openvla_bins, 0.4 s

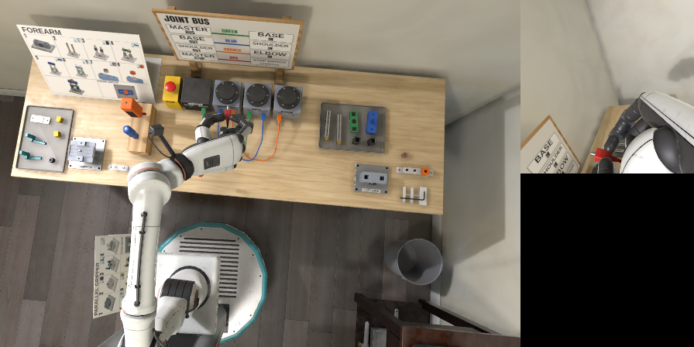R -82 -151 944, 9 -69 72, 99 11 -2, 2, tips 24 50 154, 26 81 157, 9 64 89, -14 61 79, -31 60 72. Base. Camera 2205, 0 -14 -99

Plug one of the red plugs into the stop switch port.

129 127 129 128 128 128 0 128 128 128 128 128 128 128 128 128 128 128 128 128 128 128 128 128 128
